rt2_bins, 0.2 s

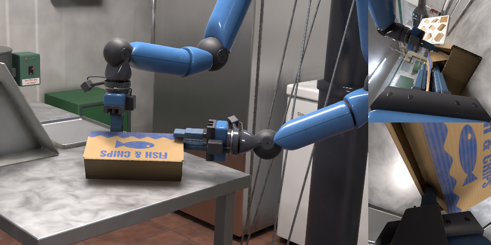R 549 -114 71, 2 4 -100, 58 82 4, 0. L 429 5 91, 82 -58 0, -11 -16 -98, 18. Base. Camera 1125 1331 512, -46 -85 -25, -89 46 4

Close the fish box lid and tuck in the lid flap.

0 127 127 143 128 127 129 254 128 128 128 128 128 128 255 128 128 128
